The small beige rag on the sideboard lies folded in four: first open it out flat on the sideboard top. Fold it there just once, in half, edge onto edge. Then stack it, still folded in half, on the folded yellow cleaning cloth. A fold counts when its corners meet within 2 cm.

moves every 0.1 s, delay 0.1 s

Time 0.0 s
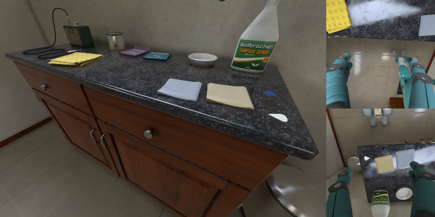C537 R537492304500600501413500549126t500425646i512574647m488574647e594446256 L441486333499600500587501451126t500575645i512426647m488426647e380434291 E529537

hold
R500505500e500509503 L500504500
R500514500499500501500e502530508 L500513501499500501500e503505500
R500523500e503546512 L501522501e505507498
R501526501499500500500e502548513 L501526501499500500500e506505493
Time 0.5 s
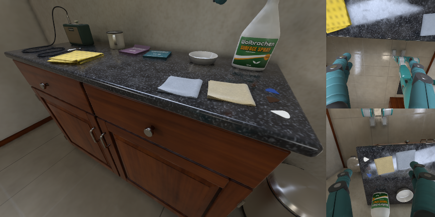C537 R538493304499600500413500548126t500425646i512574647m488574647e594448258 L441487333498600499587501451126t500575645i512426647m488426647e381432292 E529537

R500525500e501545511 L500525500e506503490
R499521499e500538510 L499521499e506504490
R499517500e499533508 L500517500501500499500e506505490
R500515500501500499500e499531508 L500516500e505507490
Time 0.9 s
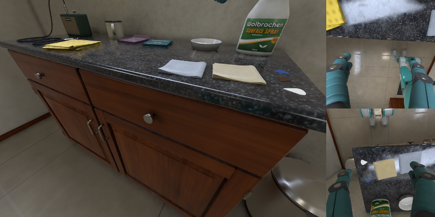C537 R538492306499600499413500549126t500425646i512574647m488574647e596457264 L442486334499600498587500451126t500575645i512426647m488426647e384422290 E529537

R500511500e498527508 L500511499501500500500e505509491
R500503500501500499500e498517505 L500503499501500500500
hold
hold
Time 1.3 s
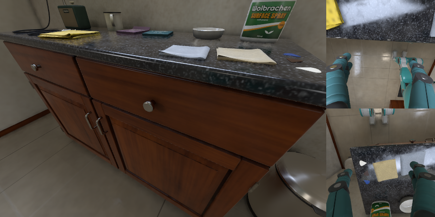C537 R539487306500600501413500549126t500425646i512574647m488574647e595460268 L443481335499600500587501451126t500575645i512426647m488426647e387418287 E529537

hold
hold
E500498
E503481
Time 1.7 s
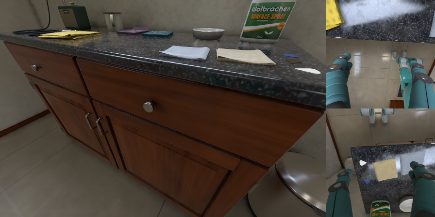C537 R539488306501600501413500549126t500425646i512574647m488574647e595460268 L443482335499600500587501451126t500575645i512426647m488426647e387418287 E529537

E507453
E511423
E513406
E513409
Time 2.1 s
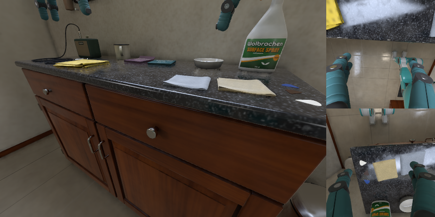C524 R541493304501600501414500551126t500425646i512574647m488574647e596465264 L446486336499600500586501449126t500575645i512426647m488426647e388423289 E531525

E510433
hold
hold
hold
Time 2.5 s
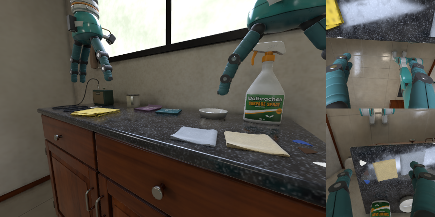C508 R545499302501600501416500555126t500425646i512574647m488574647e598471260 L451493338499600500584501445126t500575645i512426647m488426647e391429294 E533509

hold
hold
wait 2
Le497504502
Le494512506
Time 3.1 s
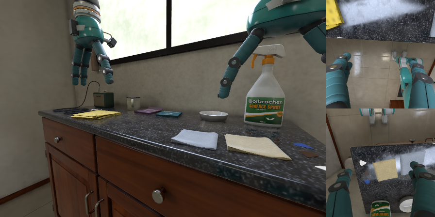C508 R545499302501600501417500555126t500425646i512574647m488574647e598472260 L451493338499600500583501445126t500575645i512426647m488426647e391429294 E533508

Le493516508
Le494517509
Le495515508
Le496513507
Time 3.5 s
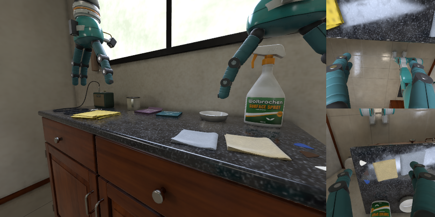C508 R545499302501600501417500555126t500425646i512574647m488574647e598472260 L451493338499600500583501445126t500575645i512426647m488426647e389435297 E533508

Le496512506
Le497512506
Le498511506
hold
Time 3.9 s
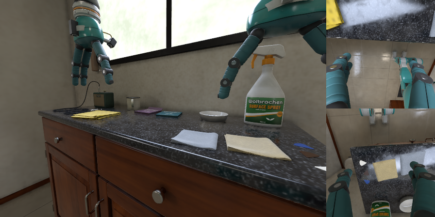C508 R545500302501600501417500555126t500425646i512574647m488574647e598472260 L451493338499600500583501445126t500575645i512426647m488426647e387441300 E533508

Le498508504
hold
L500500500e499508504
R504499499501496502500t500508500i500492500m500492500e506497495 L505501500500496500500t500492500i500509500m500509500e502508507
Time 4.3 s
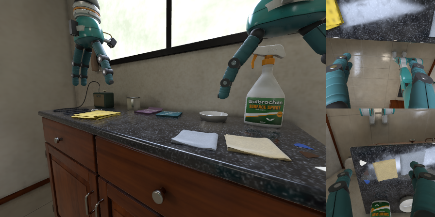C508 R545500302501600501417500555126t500425646i512574647m488574647e598472260 L451493338499600500583501445126t500575645i512426647m488426647e387444302 E533508

R511497497502488504500t500512500i500488500m500488500e517490486 L516500500500488499500t500488500i500512500m500512500
R516496495503483504500t500511500i500489500m500489500e523483479 L524500500500482499500t500489500i500511500m500511500
R518496494504482504500t500508499i500490499m500490499e524481476 L526499500500481500500t500492500i500511500m500511500
R517496494505482504500t500507500i500489500m500489500e523484475 L525500500500481500500t500493500i500511500m500511500
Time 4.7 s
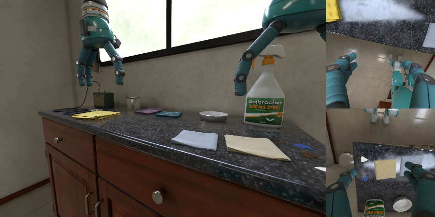C508 R549498301495600504408494538106t500437646i512561647m488561647e604468254 L458493338500600500593500462107t500563646i512439647m488439647e390446307 E533508

R517496495505483503500t500506500i500489500m500489500e520487476 L525501500500481500500t500494500i500511500m500511500
R517495495506483503500t500506500i500488500m500488500e517494478 L526501500500482500500t500494500i500511500m500511500
R517496495506482503500t500507500i500489500m500489500e516500478 L526501500500482500500t500493500i500511500m500511500
R517497495506483503500t500508500i500489500m500489500e515504479 L525501499500481500500t500492500i500511500m500511500
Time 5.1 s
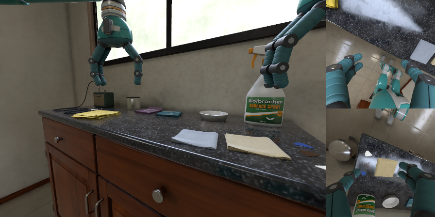C508 R557496298489599510401488512085t500445646i512547647m488547647e613462244 L469493338500600500599500489085t500555646i512453647m488453647e398448317 E533508

R517496495506483502500t500508500i500488500m500488500 L525502499500481499500t500492500i500511500m500511500
R517497495506483502500t500509500i500488500m500488500 L525503499499482499500t500491500i500512500m500512500e521501515
R517495495507483502500t500509500i500488500m500488500 L525501500500482500500t500491500i500512500m500512500
R518496495507483501500t500509500i500490500m500490500 L525502499500481500500t500491500i500505500m500505500
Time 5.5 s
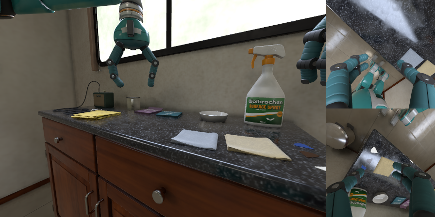C508 R564495296482597516402485484060t500455646i512533647m488533647e619464235 L480494338500600500598500518061t500545646i512466647m488466647e407449324 E533508

R518496495508483501500t500511500i500494500m500494500 L525503498500481500500t500489500i500506500m500506500
R517496495508483501500t500512500i500496500m500496500 L525503499500482500500t500488500
R517496495508483501500i500499500m500499500 L525504498500482500500t500497499i500504499m500504499
R517496495508484500500t500506498i500493498m500493498 L525504498500481500500t500489497i500511498m500511498
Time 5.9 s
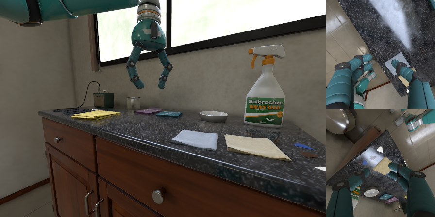C508 R571493294476595522410487458039t500469646i512525647m488525647e623467226 L491495337500600500590500544041t500532646i512473647m488473647e417450330 E533508

R517496495509484500500t500504500i500499500m500499500 L525504498500481500500t500496499i500503499m500503499
R516496495509484500500t500507498i500495499m500495499 L525504498500482500500t500488497i500507498m500507498
R517496495509484499500t500513497i500492498m500492498 L525505498500482500500t500500501i500495501m500495501
R517496495510484499500t500500501i500502500m500502500 L524505498500481500500i500495501m500495501
